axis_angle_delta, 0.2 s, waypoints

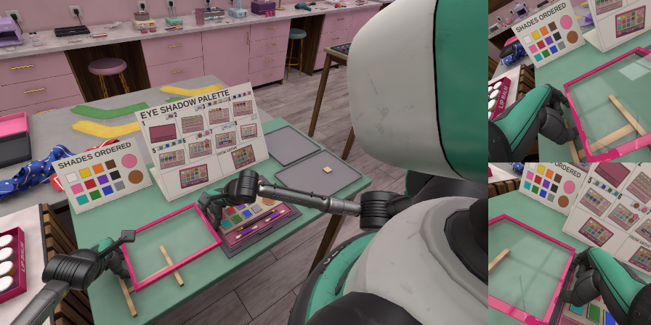R 466 -39 27, -2 26 -97, 99 -12 -5, 28, tips 13 17 124, 14 77 125, 6 43 74, -10 40 66, -22 39 59. L 496 207 17, -10 -25 -96, -99 11 7, 28, tips 12 -17 124, 14 -76 125, 6 -44 74, -10 -40 66, -22 -39 59. Base. Camera 60 199 658, 56 -51 -66, -65 -76 3

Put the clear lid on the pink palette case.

right position: 0.0 0.5 0.0; rotation: 0.75 -0.17 0.64 0.4; gripper: 2.7; thumb: 0.3 0.0 0.0; index: 0.1 -0.1 0.0; middle: 0.0 0.0 0.0; ring: 0.0 0.0 0.0; little: 0.0 0.0 0.0
left position: -0.1 -0.5 0.0; rotation: -0.87 -0.18 -0.46 0.3; gripper: 2.8; thumb: 0.5 0.0 0.0; index: 0.1 0.0 0.0; middle: 0.0 0.0 0.0; ring: 0.0 0.0 0.0; little: 0.0 0.0 0.0
base: 0.0 0.0 0.0
